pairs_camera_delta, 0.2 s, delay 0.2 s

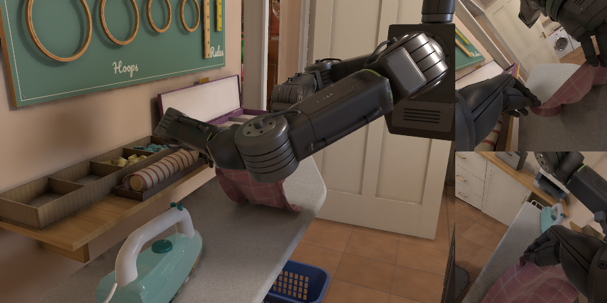R 127 58 971, 12 97 23, -58 25 -77, 0, tips 12 38 104, 17 45 106, 2 40 106, -11 38 103, -23 39 92. L -23 35 1043, 29 83 48, -37 56 -74, 0, tips 11 -46 102, 21 -38 104, 4 -47 109, -11 -38 102, -23 -40 92. Base. Camera 1366, 0 -95 -30

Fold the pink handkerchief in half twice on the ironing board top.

R: position x=-20 y=+30 z=-32 rotation rx=-0.1 ry=+0.0 rz=+0.0 thumb thumb_x=+3 thumb_y=+21 thumb_z=-10 index index_x=-1 index_y=-17 index_z=-7 middle middle_x=+2 middle_y=-7 middle_z=-4 ring ring_x=+0 ring_y=+0 ring_z=+0 little little_x=+0 little_y=-1 little_z=+0 | L: position x=-19 y=+27 z=-31 rotation rx=-0.1 ry=+0.0 rz=+0.0 thumb thumb_x=+4 thumb_y=-14 thumb_z=-6 index index_x=-5 index_y=+8 index_z=-4 middle middle_x=+0 middle_y=+15 middle_z=-7 little little_x=+0 little_y=+0 little_z=+0 | base forward=+0 left=+0 turn_left=+0.0
